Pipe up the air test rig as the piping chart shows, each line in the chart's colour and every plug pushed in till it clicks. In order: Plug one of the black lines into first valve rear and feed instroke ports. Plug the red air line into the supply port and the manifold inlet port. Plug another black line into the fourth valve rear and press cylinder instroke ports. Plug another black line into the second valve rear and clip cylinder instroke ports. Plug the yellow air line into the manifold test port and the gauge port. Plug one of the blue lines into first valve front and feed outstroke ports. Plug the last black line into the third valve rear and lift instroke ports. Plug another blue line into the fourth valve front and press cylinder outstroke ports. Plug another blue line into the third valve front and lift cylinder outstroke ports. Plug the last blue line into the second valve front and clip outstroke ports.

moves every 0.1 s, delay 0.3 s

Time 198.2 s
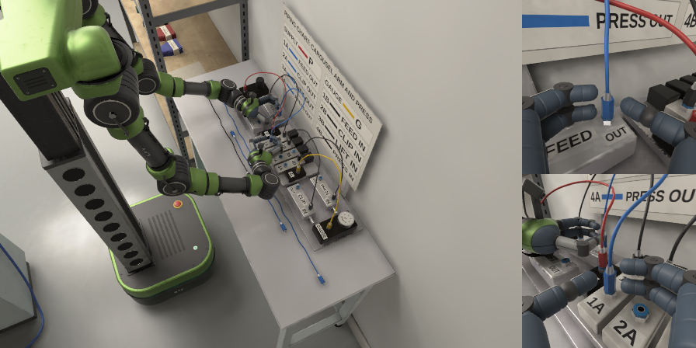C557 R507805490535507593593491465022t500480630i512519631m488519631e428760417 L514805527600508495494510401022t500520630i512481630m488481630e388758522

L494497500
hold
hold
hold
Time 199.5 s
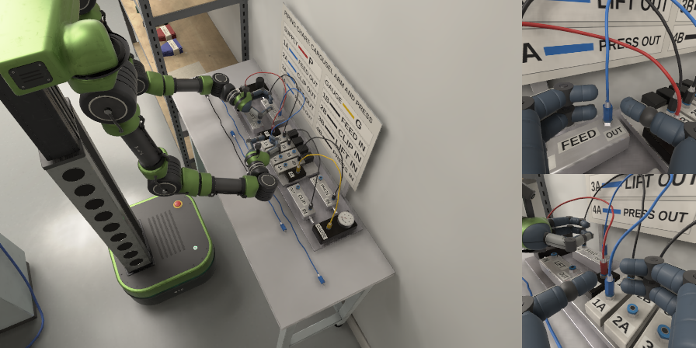C557 R505796486535506593593491465022t500480630i512519631m488519631e423754416 L510796527600508495494510401022t500520630i512481630m488481630e381753520

R499472500e501472500 L499472500e501472501
R499472500e501472500 L499472500e502472501
R499472499e501472500 L499472500e502472501
R499476499e503472500 L499475499e503471501
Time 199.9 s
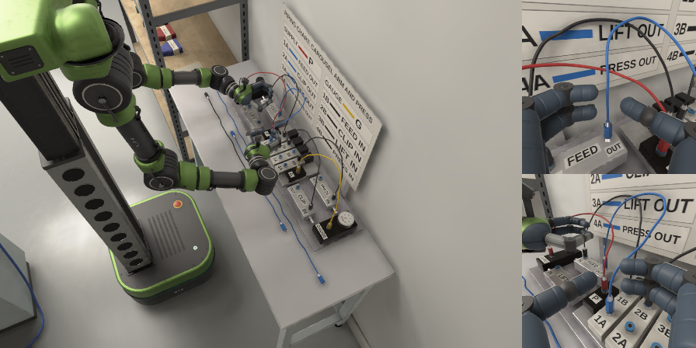C557 R505786486535506593593491465022t500480630i512519631m488519631e423745416 L510786527600508495494510401022t500520630i512481630m488481630e381744520

R499483499e504476501 L499482499e504476501
R499491500
hold
L499499500
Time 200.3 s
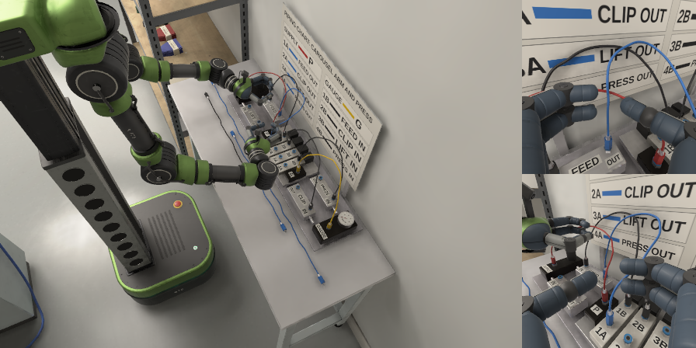C557 R505778486535506593593491465022t500480630i512519631m488519631e424736416 L509778527600508495494510401022t500520630i512481630m488481630e381735520

hold
hold
R495499498497500500500 L494499499502501502500
R492499496492499499500 L489500499505502506500
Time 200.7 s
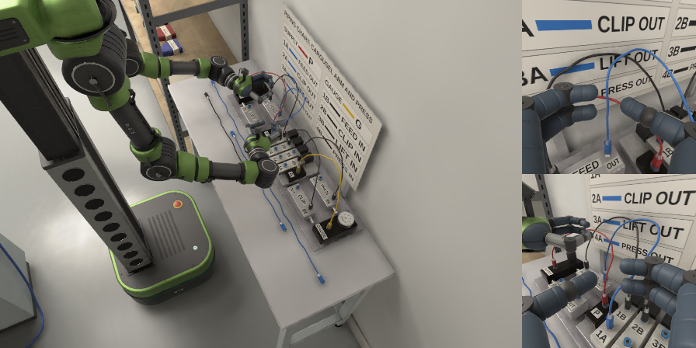C557 R505776486535506593593491465022t500480630i512519631m488519631e424735416 L510776527600508495494510401022t500520630i512481630m488481630e381734520

R486501491485498498500 L479501500509505511500
R481503487479496497500 L470503502513507516500
R477507483473495497500 L458506507517508521500
R477510481470495497500 L451510513519508524500
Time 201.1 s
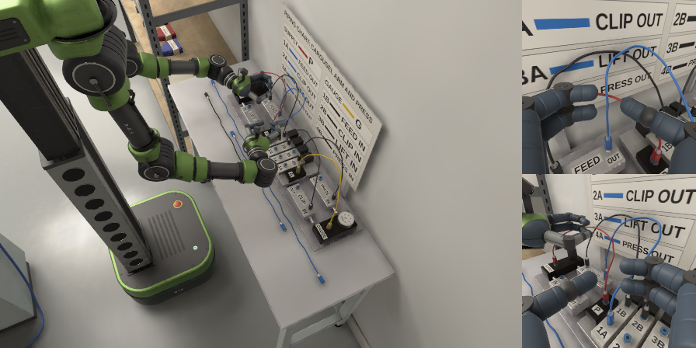C557 R503777485535513593594488467022t500480630i512519631m488519631e421735415 L507777527599513493491513401022t500520630i512481630m488481630e378734519

R478514480468495497500 L445515520520509525500
R480518479468495497500 L442519526520509526500
R483521478468495496500 L440522531520509526500
R485523478469495496500 L439524533520509525500
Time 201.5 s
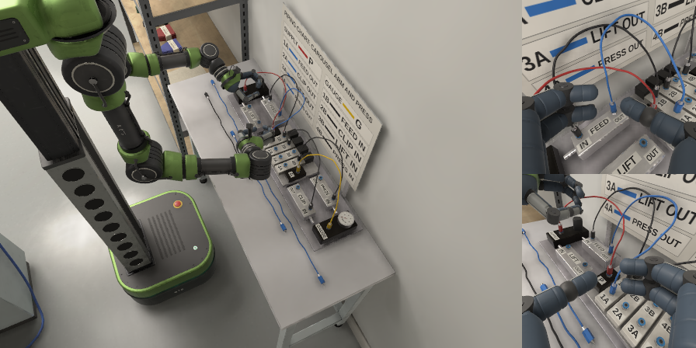C557 R496780479530540587595476478022t500480630i512519631m488519631e412736414 L493780529592538489477528407022t500520630i512481630m488481630e369735516

R487524479470495496500 L440526535519509525500
R488526480470494497500 L441528536519509524500
R490528481470495497500 L442529537519509524500
R492530481469495497500 L444530537519509525500
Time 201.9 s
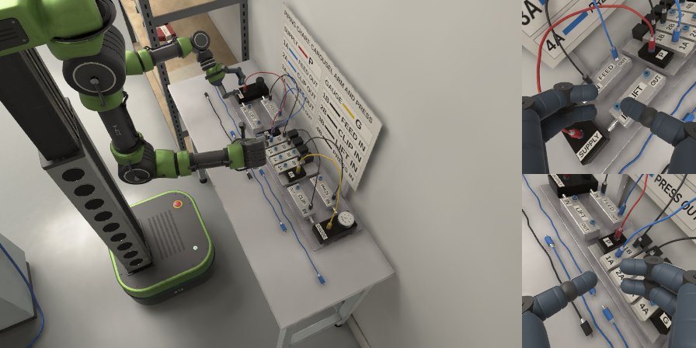C557 R491788472528566570594467493022t500480630i512519631m488519631e408736413 L473788540577563491459539418022t500520630i512481630m488481630e365736514

R492531483469495497500 L447531536519509525500
R493532484468494497500 L450532534520509526500
R494532486468494496500 L455532531520509526500
R496531488468494496500 L461532527521510526500
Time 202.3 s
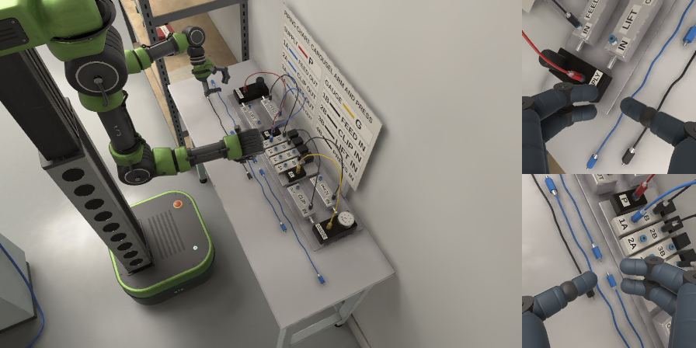C557 R488798466527584546593464510022t500480630i512519631m488519631e408736413 L455798552557582500440541431022t500520630i512481630m488481630e364736514

R497529491469495496500 L470530522520510526500
R498526494471495496500 L478528516518509524500
R498521497476496497500 L486522510515507520500
R498515499482497498500 L492516505511505514500
